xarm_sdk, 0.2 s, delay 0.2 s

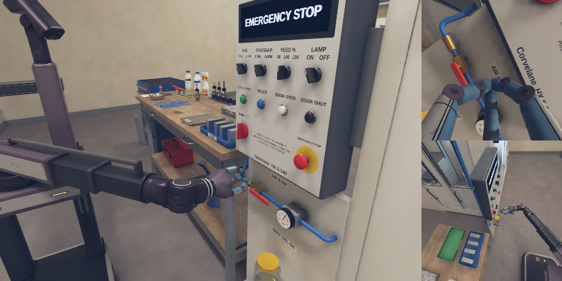R 575 689 936, -26 95 -19, 81 32 49, 0, tips 0 -7 146, 5 2 147, -5 2 147. Camera 1162 281 1334, -83 42 -35, 47 88 -4
arm.set_servo_cartesian([575.4, 689.4, 935.6, 110.9, -58.2, 177.2])
arm.set_gripper_position(0)
arm.move_thumb(0.0, -6.8, 146.2)
arm.move_index(4.7, 2.0, 146.7)
arm.move_middle(-5.2, 1.9, 146.9)

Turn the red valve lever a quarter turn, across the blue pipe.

arm.set_servo_cartesian([576.1, 688.8, 888.0, 111.0, -58.2, 177.2])
arm.set_gripper_position(218)
arm.move_thumb(0.0, 17.4, 129.9)
arm.move_index(-26.1, -15.6, 118.0)
arm.move_middle(25.9, -14.7, 119.4)
